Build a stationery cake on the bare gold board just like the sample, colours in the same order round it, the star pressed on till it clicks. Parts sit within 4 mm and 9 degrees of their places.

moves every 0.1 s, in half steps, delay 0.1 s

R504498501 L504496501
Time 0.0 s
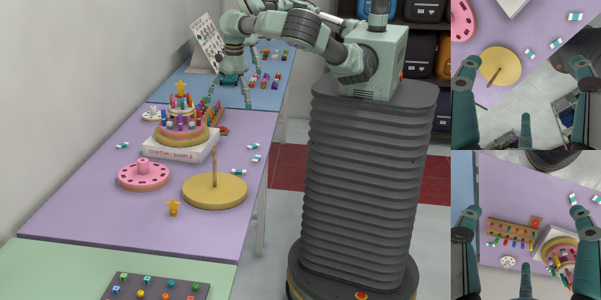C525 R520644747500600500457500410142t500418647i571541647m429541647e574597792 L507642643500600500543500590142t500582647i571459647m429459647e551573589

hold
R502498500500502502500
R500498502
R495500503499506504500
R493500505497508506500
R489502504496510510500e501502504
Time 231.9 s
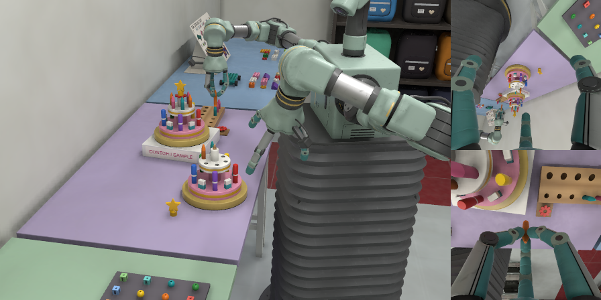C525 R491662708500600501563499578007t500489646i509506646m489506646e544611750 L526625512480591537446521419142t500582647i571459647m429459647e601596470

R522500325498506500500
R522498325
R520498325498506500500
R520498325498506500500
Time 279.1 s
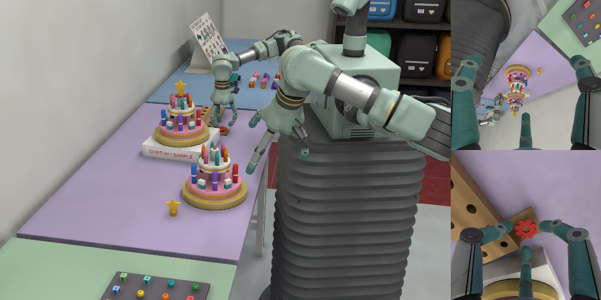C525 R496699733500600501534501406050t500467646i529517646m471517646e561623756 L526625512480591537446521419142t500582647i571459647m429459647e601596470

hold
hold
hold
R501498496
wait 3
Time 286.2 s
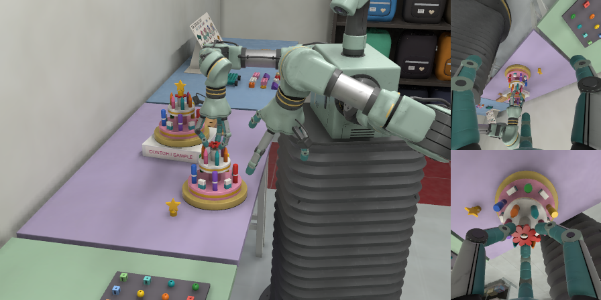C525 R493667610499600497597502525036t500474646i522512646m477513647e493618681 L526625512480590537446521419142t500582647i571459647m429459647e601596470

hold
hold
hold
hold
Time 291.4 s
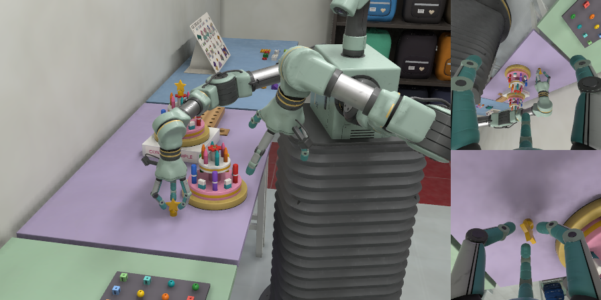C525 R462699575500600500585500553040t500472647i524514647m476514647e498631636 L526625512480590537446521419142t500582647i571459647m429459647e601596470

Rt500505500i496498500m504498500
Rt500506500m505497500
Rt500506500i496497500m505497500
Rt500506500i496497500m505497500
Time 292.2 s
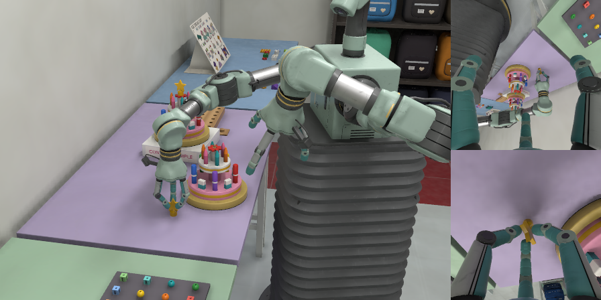C525 R462699575500600500585500553015t500486647i515509647m486508647e498631636 L526625512480590537446521419142t500582647i571459647m429459647e601596470

Rt500506500i495497500m505497500
Rt500506499i495497499m506497499
Rt500501499i500499499m506497499
Rm506497499
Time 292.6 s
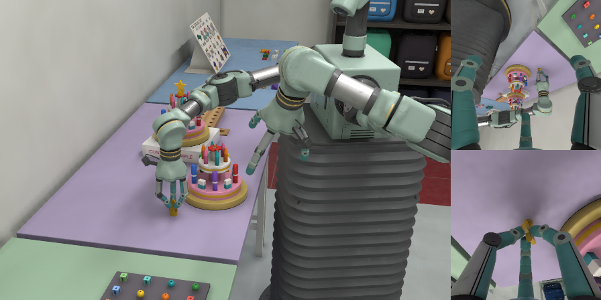C525 R462699575500600500585500553009t500490647i514508647m490505647e498631636 L526625512480590537446521419142t500582647i571459647m429459647e601596470

Rm506497499
Rt500506498i492496497m505498497
Rt500512494i484492492m513493491
Rt500517491i477488486m519490485
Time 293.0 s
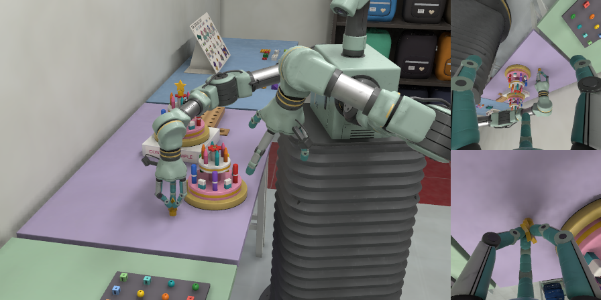C525 R462699575500600500585500553004t500492646i513507647m494503646e498631636 L526625512480590537446521419142t500582647i571459647m429459647e601596470

Rt500516490i477487485m520489484
R502488502m519490485
R502472502t500515491m519490486
R501440504
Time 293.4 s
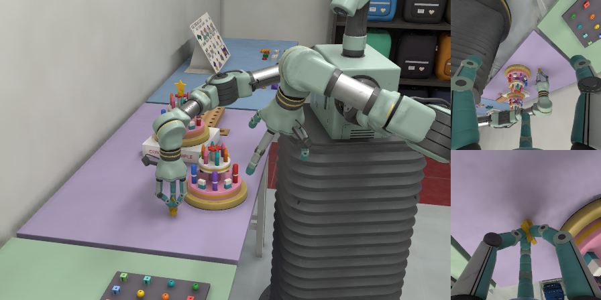C525 R462698575500600500585500553003t500493645i513507646m494503645e498630636 L526625512480590537446521419142t500582647i571459647m429459647e601596470

R503402507500502500500
R507370521500504500500e485426528
R514354549500510500500e478420559
R529350584500516500500
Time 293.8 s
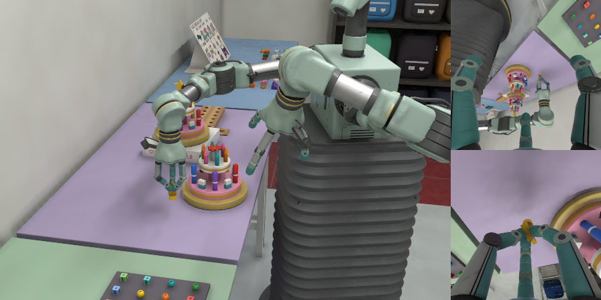C525 R462680578500600500586501551003t500493645i513507646m494503645e495619641 L526626512480590538446521419142t500582647i571459647m429459647e601596470

R548348615500522500500
R574364629500528498500
R603392626500532498500
R619430604502530498500
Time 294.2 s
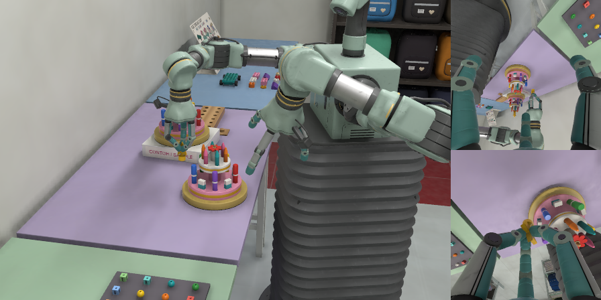C525 R473657597499600499593501538003t500493645i513507646m494503645e492606665 L526625512480590537446521419142t500582647i571459647m429459647e601596470

R621462578502528498500
R601484551502520498500
R568496529501514496500
R536500514
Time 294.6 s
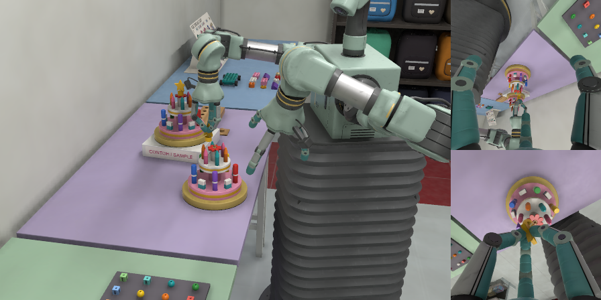C525 R490652607499600500597501525003t500493645i513507646m494503645e493605677 L526625512480590538446521419142t500582647i571459647m429459647e601596470

R515500506
hold
hold
hold
hold
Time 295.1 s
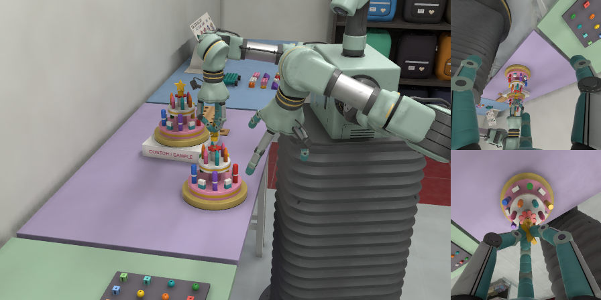C525 R492653608500600500597500524003t500493645i513507646m494503645e493606677 L526625512480590537446521419142t500582647i571459647m429459647e601596470

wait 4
R502506500506502499500
R503512496511504496500
R501518496
R502518498507502497500i477487485
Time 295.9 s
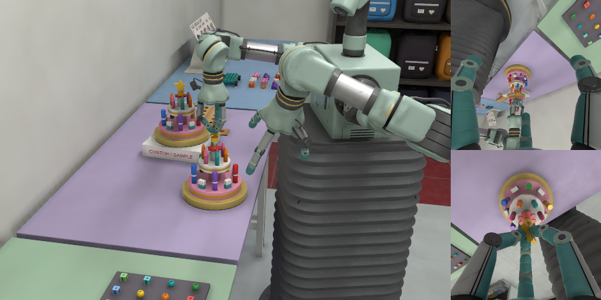C525 R492655607502600504597497522003t500493645i513507646m494503645e492606674 L526625512480591537446521419142t500582647i571459647m429459647e601596470

R502518502
R502516502
R502514502
R502512502
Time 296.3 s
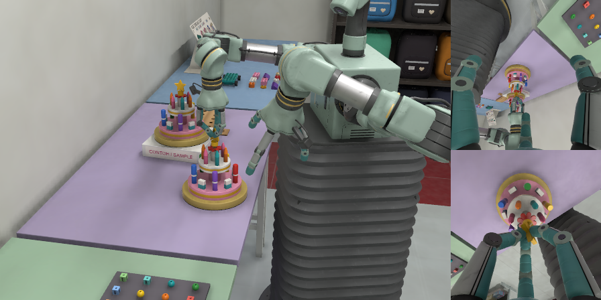C525 R491657607503600506597496522003t500493645i513507646m494503645e492607674 L526625512480590537446521419142t500582647i571459647m429459647e601596470

R504510503
R502510502e498518498
hold
hold
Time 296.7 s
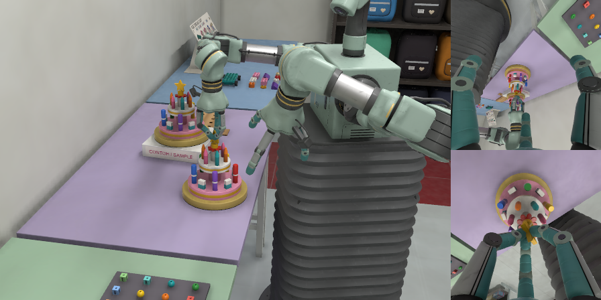C525 R492659607502600506597496522003t500493645i513507646m494503645e492609674 L526625512480590537446521419142t500582647i571459647m429459647e601596470

hold
hold
R502502502
R502498502
R502496502
R502494500
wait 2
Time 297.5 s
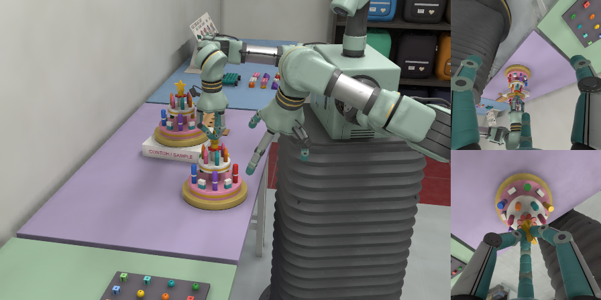C525 R492659607503600506597496522004t500493646i514508647m494503646e492609674 L526625512480591537446521419142t500582647i571459647m429459647e601596470

Rt500511494i483490490m515492490
Rt500504498i494496497m505497497
Rt500499500i501500500m499500500
Rt500498500i501501500m498501500
Rt500497500i502501500m497502500
Rt500496499i502502499m497502499
Rt500487500i509506499m488507500
